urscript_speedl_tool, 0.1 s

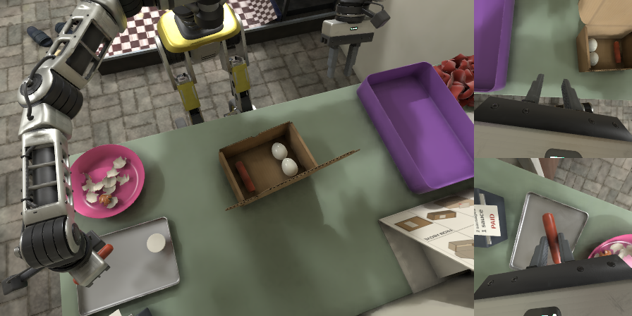R -291 604 -25, -15 97 -19, -77 0 64, 21. L 292 518 441, 9 85 -52, -99 0 -17, 36. Base. Camera 1498, 4 94 35, 100 -4 0

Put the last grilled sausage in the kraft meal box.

speedl(in_tool([-0.097, -0.015, -0.040, 0.07, 0.00, -0.25]), a=5) # right
rq_move(211) # right
speedl(in_tool([0.000, 0.000, 0.000, 0.00, 0.00, 0.00]), a=5) # left
rq_move(172) # left
set_base([0.000, 0.000, 0.00])
